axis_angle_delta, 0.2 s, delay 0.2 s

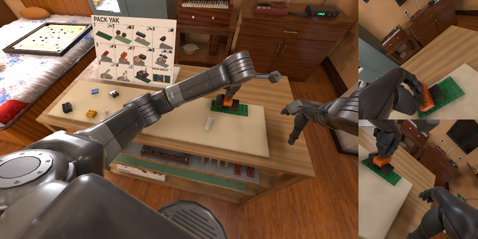R 500 -139 111, 0 0 -100, 97 24 0, 96, tips 15 -12 123, 21 106 124, 4 106 125, -13 107 122, -28 104 102. L 573 73 97, 3 0 -100, -97 -24 -3, 1, tips 16 -40 121, 22 -56 122, 6 -56 123, -10 -40 64, -21 -39 57. Base. Head 28 50. Camera 94 34 534, 51 30 -80, 47 -88 -4

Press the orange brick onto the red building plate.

right position: 0.1 0.0 0.0; rotation: -0.72 0.68 -0.12 0.1; thumb: 0.0 0.0 0.0
left position: -0.3 0.2 -1.4; rotation: 0.33 0.94 -0.03 1.5; gripper: 2.2; thumb: 0.0 1.2 0.4; index: 0.2 -1.1 0.5; middle: 0.0 -0.9 0.3; ring: 0.0 0.0 0.2; little: 0.0 0.0 0.2
base: 0.0 0.0 0.0
